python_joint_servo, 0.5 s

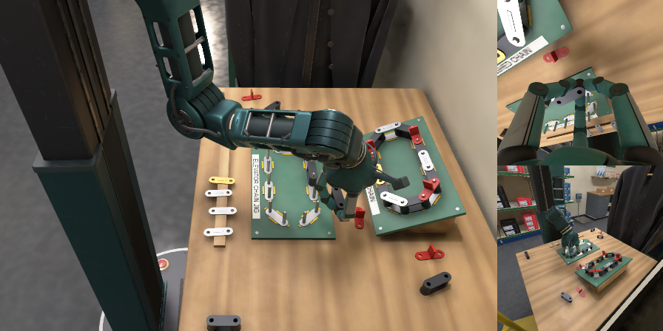R joints 34 2 108 37 -90 123, 391 -128 78, 0 4 -100, -87 -50 -2, 13, tips 0 -16 151, 13 7 151, -12 7 151. Torso joints 807. Base. Camera 177 -681 752, 4 71 -70, 100 -5 1
arm.servo_j([0.601, 0.027, 1.888, 0.646, -1.578, 2.149])
arm.gripper.move(0.013)
arm.move_thumb(0.000, -0.016, 0.151)
arm.move_index(0.013, 0.007, 0.151)
arm.move_middle(-0.012, 0.007, 0.151)
torso.move(0.807)
base.move(0.000, 0.000, 0.000)

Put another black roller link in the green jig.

arm.servo_j([0.535, -0.131, 2.044, 0.592, -1.493, 2.260])
arm.gripper.move(0.000)
arm.move_thumb(0.000, -0.006, 0.147)
arm.move_index(0.000, -0.001, 0.143)
arm.move_middle(0.001, -0.001, 0.144)
